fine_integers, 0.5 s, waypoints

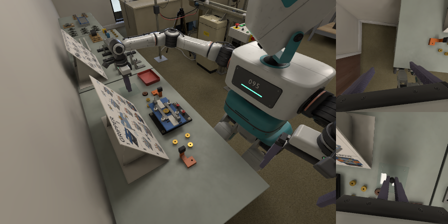R 514 -529 52, 0 -1 -100, -2 -100 1, 16. L 346 293 207, 0 0 -100, 23 -97 0, 128. Base. Camera 684 266 651, -32 -60 -73, -85 52 -5
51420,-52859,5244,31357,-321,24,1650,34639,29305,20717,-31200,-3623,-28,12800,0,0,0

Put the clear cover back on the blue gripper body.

45709,-45007,10545,31422,-326,-19,0,34589,29303,20710,-31199,-3624,-41,12800,-17,-2,1
